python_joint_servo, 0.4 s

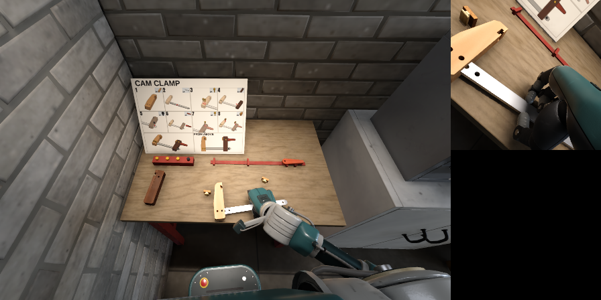R joints -14 44 -36 130 -4 -63 51, 330 -125 3, 1 2 -100, 99 12 2, 7, tips 18 32 106, 18 63 107, 6 44 65, -10 41 57, -21 38 54. Torso joints 795. Base. Head -5 55. Camera 123 -10 675, 57 -4 -82, -8 -100 0
arm.servo_j([-0.250, 0.769, -0.623, 2.269, -0.072, -1.092, 0.886])
arm.gripper.move(0.007)
arm.move_thumb(0.018, 0.032, 0.106)
arm.move_index(0.018, 0.063, 0.107)
arm.move_middle(0.006, 0.044, 0.065)
arm.move_ring(-0.010, 0.041, 0.057)
arm.move_little(-0.021, 0.038, 0.054)
torso.move(0.795)
base.move(0.000, 0.000, 0.000)
head.move(-0.082, 0.963)

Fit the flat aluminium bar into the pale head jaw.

arm.servo_j([-0.257, 0.731, -0.627, 2.273, -0.106, -1.150, 0.903])
arm.gripper.move(0.000)
arm.move_thumb(0.018, 0.035, 0.104)
arm.move_index(0.019, 0.058, 0.105)
arm.move_little(-0.020, 0.038, 0.055)
